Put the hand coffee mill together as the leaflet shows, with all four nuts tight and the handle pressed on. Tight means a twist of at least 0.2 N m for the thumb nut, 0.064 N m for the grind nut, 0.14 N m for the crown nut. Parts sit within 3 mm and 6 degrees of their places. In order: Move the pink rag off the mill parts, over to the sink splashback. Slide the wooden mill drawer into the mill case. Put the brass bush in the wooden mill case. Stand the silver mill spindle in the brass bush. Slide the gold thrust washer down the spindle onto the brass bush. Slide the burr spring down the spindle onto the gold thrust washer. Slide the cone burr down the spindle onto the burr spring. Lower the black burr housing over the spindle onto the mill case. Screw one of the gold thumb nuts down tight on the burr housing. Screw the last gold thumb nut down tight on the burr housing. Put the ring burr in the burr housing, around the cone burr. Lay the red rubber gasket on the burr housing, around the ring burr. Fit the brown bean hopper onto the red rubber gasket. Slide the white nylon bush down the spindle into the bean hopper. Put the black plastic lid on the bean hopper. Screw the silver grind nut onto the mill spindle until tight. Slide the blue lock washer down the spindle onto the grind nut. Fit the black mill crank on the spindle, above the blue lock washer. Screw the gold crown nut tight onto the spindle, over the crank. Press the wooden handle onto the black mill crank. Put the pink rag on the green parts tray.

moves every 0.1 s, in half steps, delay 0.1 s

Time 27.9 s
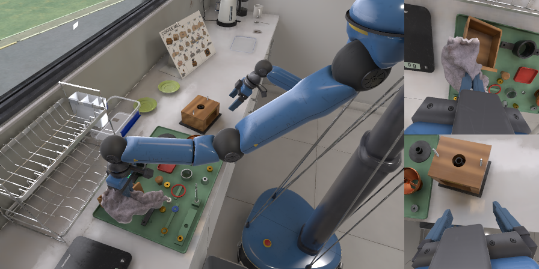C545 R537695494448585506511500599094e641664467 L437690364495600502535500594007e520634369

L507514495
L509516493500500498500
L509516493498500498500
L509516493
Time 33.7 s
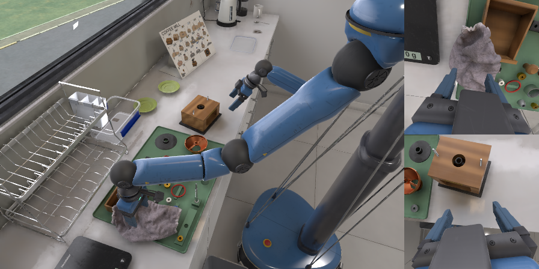C545 R537695494448585506511500599094e641664467 L448700349500600500535500594066e527640363

L530462484
L522472489
L511486495
hold
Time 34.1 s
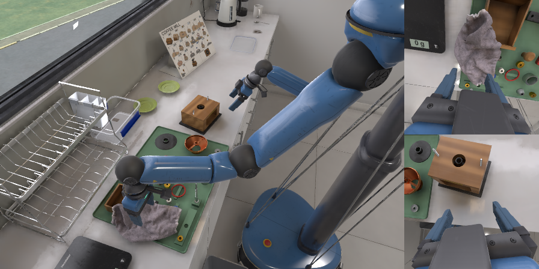C545 R537695494448585506511500599094e641664467 L454691346500600500535500594066e532644362

L500500500
hold
L502502500500500500503
L506514503
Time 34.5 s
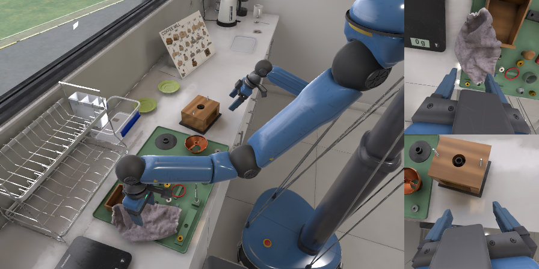C545 R537695494448585506511500599094e641664467 L454691346500600500535500594066e532644362

L509532505500500500495
L515554508
L519568510500500500494
L515564510
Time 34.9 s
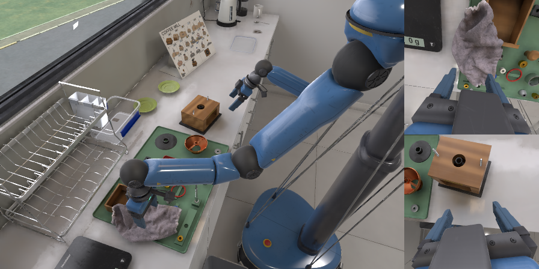C545 R537695494448585506511500599094e641664467 L456698347500600500535500594069e534646363

L509552507
L506542503
L504536502
L502534502
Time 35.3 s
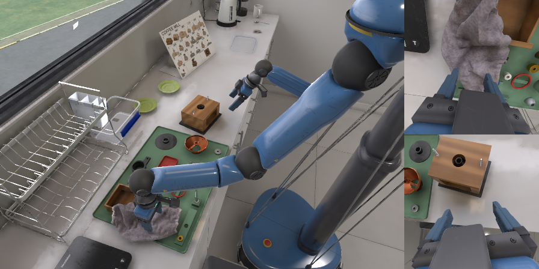C545 R537695494448585506511500599094e641664467 L459710348500600500535500594060e537648364

L500534502500500502503
L500528500500500502503
L500518500500500500497
L500508500
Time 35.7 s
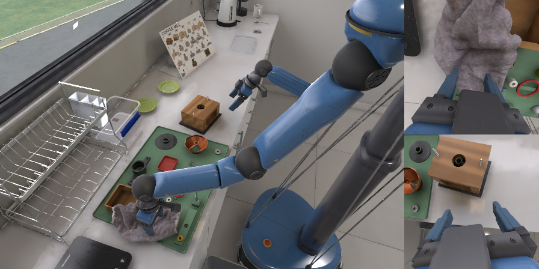C545 R537695494448585506511500599094e641664467 L459718349500600500535500594060e537648364

L500502500
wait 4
L500500500500500500504
L500500500500500500490
L500500500500500500490
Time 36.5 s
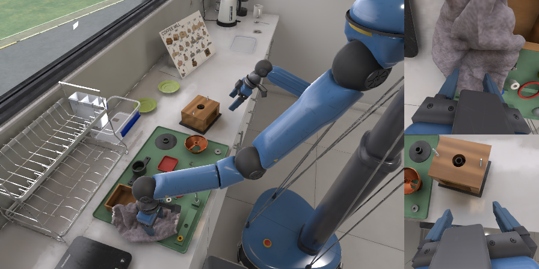C545 R537695494448585506511500599094e641664467 L459718349500600500535500594057e537648364

L500500500500500500490
L500500500500500500490
L500498500500500500490
L500498500500500500490
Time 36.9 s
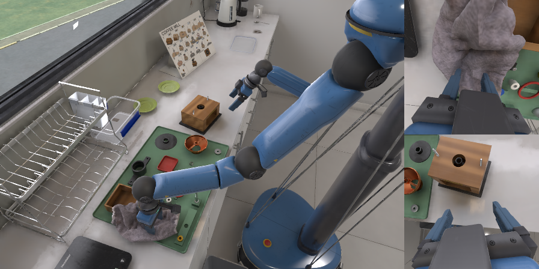C545 R537695494448585506511500599094e641664467 L459718349500600500535500594051e536648364

L500500500500500500490
L502500500500500500490
L502500500500500500490
L500500500500500500490
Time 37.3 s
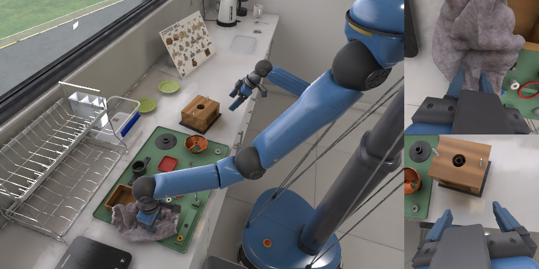C545 R537695494448585506511500599094e641664467 L459718349500600500535500594041e537648364

L500500500500500500490
L500498500500500500490
L500500500500500500490
L500500500500500500490
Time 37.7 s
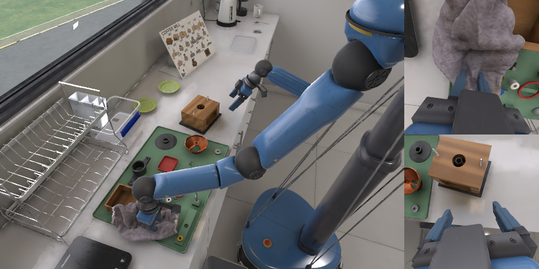C545 R537695494448585506511500599094e641664467 L459718349500600500535500594031e537648364

L500500500500500500490
L500498500500500500490
L500498500500500500490
L500500498500500500491
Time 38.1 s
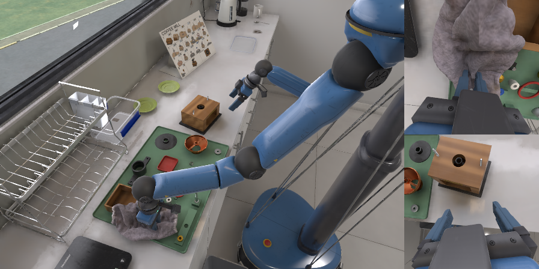C545 R537695494448585506511500599094e641664467 L459718349500600500535500594021e536647364

L502500498500500500490
L502500500500500500492
hold
L500500500
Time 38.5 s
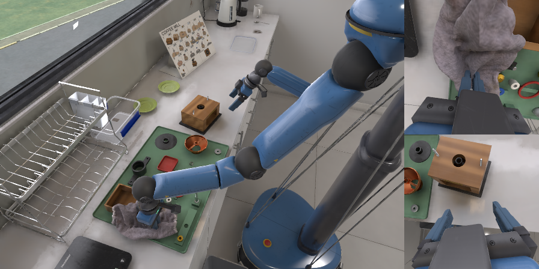C545 R537695494448585506511500599094e641664467 L459718349500600500535500594009e537648364

hold
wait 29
L500494500
L500488500
L500480500
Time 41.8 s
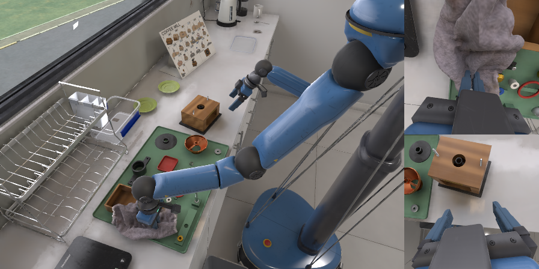C545 R537695494448585506511500599094e641664467 L459717348500600500535500594008e537648364

L500474500
L500472500
L500472498
L498472498
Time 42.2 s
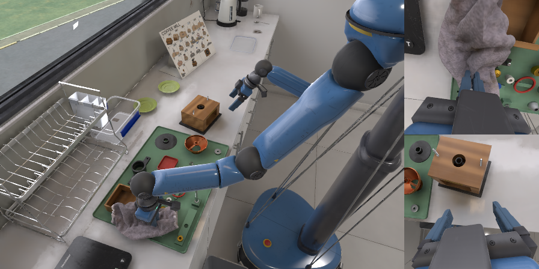C545 R537695494448585506511500599094e641664467 L459711348500600500535500594008e537648364

L498472498
L498472496
L500474496
L500478498
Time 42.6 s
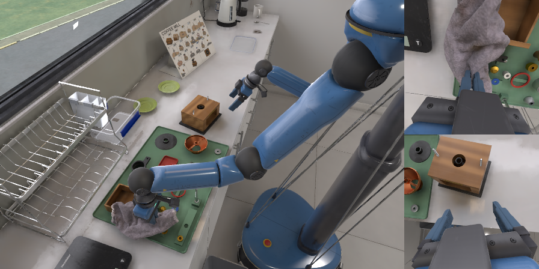C545 R537695494448585506511500599094e641664467 L458706348500600500535500594008e537648364

L500484500
hold
hold
hold
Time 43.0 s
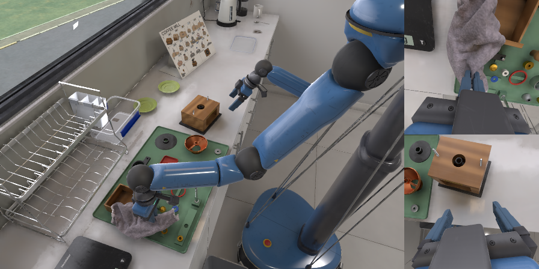C545 R537695494448585506511500599094e641664467 L458703348500600500535500594008e537648364

hold
hold
hold
hold
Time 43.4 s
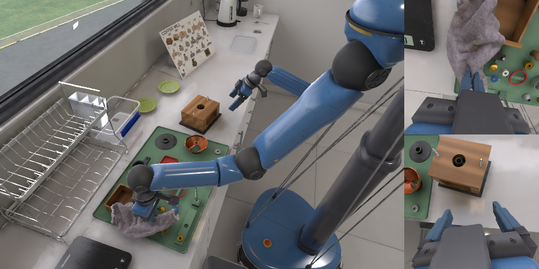C545 R537695494448585506511500599094e641664467 L458703348500600500535500594008e537648364

hold
hold
hold
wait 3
L498492500
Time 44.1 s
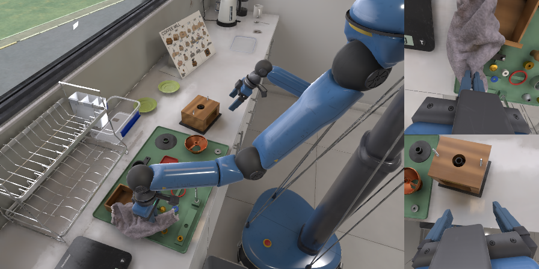C545 R537695494448585506511500599094e641664467 L458703348500600500535500594008e537648364

L496484500
L494476499
L492470499
L488466499
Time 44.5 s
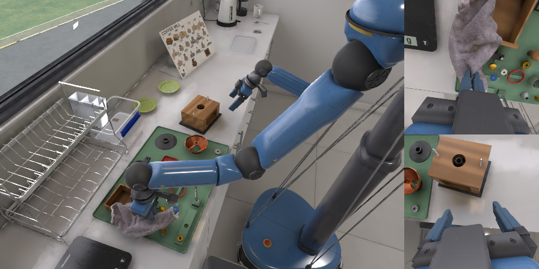C545 R537695494448585506511500599094e641664467 L457699348500600500535500594008e535647363

L486468496
L488470497
L490470499
L490468499
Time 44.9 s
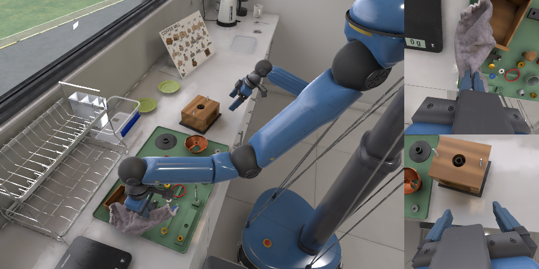C545 R537695494448585506511500599094e641664467 L454693347500600500535500594008e533645363

L488470499
L490474499
L494482499
L498490500
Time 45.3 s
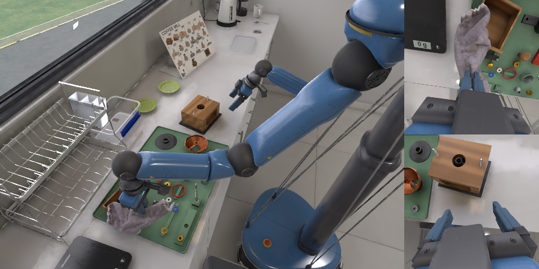C545 R537695494448585506511500599094e641664467 L452687347500600500535500594008e529642362

hold
hold
hold
hold
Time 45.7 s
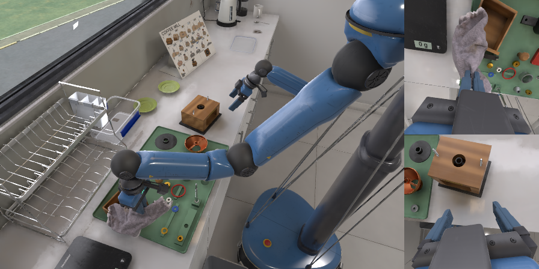C545 R537695494448585506511500599094e641664467 L452687347500600500535500594008e529642362

hold
hold
hold
hold
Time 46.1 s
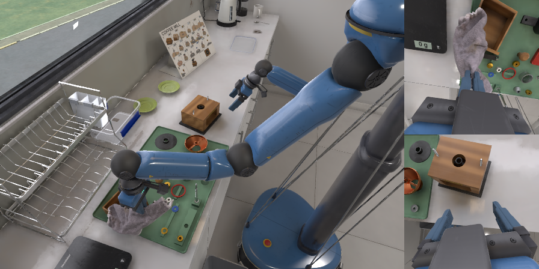C545 R537695494448585506511500599094e641664467 L452687347500600500535500594008e529642362

hold
hold
hold
hold
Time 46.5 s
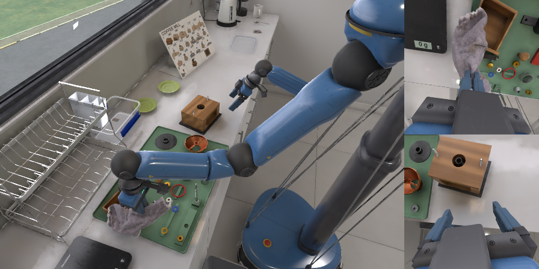C545 R537695494448585506511500599094e641664467 L452687347500600500535500594008e529642362

hold
hold
hold
hold
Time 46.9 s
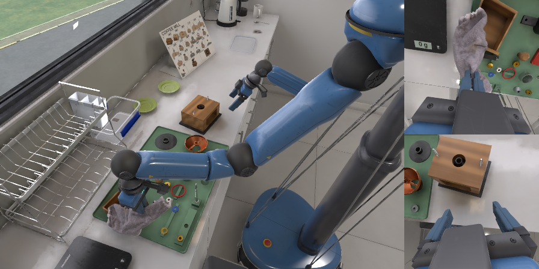C545 R537695494448585506511500599094e641664467 L452687347500600500535500594008e529642362

hold
R501494508500504502500 L498504500500500504500
R504490519500508502500 L496508498499500506500
R507484529502512502500 L494514497499500508500
